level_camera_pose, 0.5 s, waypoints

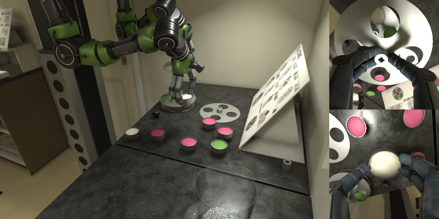R 47 337 717, 1 100 -1, -66 0 -76, 45, tips 0 -31 145, 12 32 146, -12 30 147. L 59 277 954, -1 100 -1, 93 1 36, 12, tips 0 13 144, 12 -13 145, -12 -18 146. Base. Camera 1353, -4 48 88, 100 7 0
R512584429501600499434500424045t500500500i500500500m500500500 L515569489499600499593501536012t500500500i500500500m500500500 B500500500

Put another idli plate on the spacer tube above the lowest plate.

R512584429501600499434500424030t500511498i500490498m500491498 L508571487498600500595502532000t500483492i500510496m500519492
